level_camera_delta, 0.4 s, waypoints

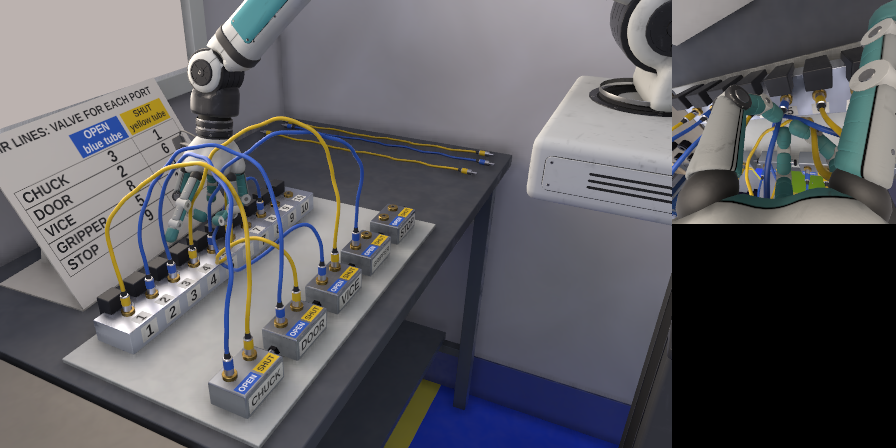R -216 483 904, -10 98 -18, 99 8 -13, 14, tips 0 -16 133, 109 -35 133, 8 12 131, -9 12 132, -101 -33 139. Base. Camera 1442, 0 47 88, 100 1 0

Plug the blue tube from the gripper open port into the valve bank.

R513431527523474464511t500497501i504498496m506508502r498504501l485495487 B500500500
